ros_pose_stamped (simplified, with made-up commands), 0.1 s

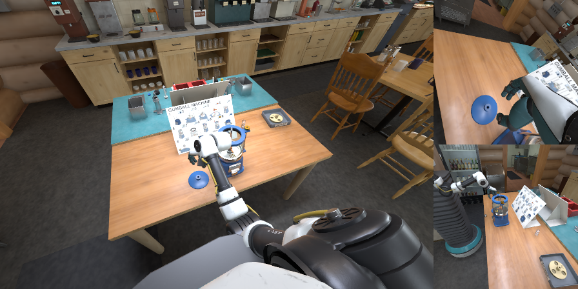R 513 -151 192, -1 0 -100, 82 57 -1, 37, tips 14 21 124, 24 72 125, 7 72 125, -10 40 66, -21 39 59. Base. Head -25 48. Camera 63 -37 839, 61 -28 -74, -42 -91 0
pose: {position: {x: 0.5134, y: -0.1505, z: 0.1923}, orientation: {x: -0.466, y: -0.885, z: 0.002, w: 0.005}}
gripper: {position: 0.0366}
thumb: {thumb_x: 0.0142, thumb_y: 0.0208, thumb_z: 0.1238}
index: {index_x: 0.0239, index_y: 0.0724, index_z: 0.1251}
middle: {middle_x: 0.0066, middle_y: 0.0725, middle_z: 0.1248}
ring: {ring_x: -0.0102, ring_y: 0.0403, ring_z: 0.0661}
little: {little_x: -0.0214, little_y: 0.0387, little_z: 0.0592}
base: {forward: 0.0000, left: 0.0000, turn_left: 0.000}
head: {pan: -0.435, tilt: 0.838}

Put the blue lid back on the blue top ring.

pose: {position: {x: 0.5318, y: -0.1538, z: 0.1333}, orientation: {x: -0.450, y: -0.893, z: -0.001, w: 0.001}}
gripper: {position: 0.0369}
thumb: {thumb_x: 0.0141, thumb_y: 0.0202, thumb_z: 0.1238}
index: {index_x: 0.0239, index_y: 0.0730, index_z: 0.1252}
ring: {ring_x: -0.0102, ring_y: 0.0403, ring_z: 0.0663}
little: {little_x: -0.0211, little_y: 0.0388, little_z: 0.0591}
base: {forward: -0.0001, left: 0.0000, turn_left: 0.000}
head: {pan: -0.432, tilt: 0.839}
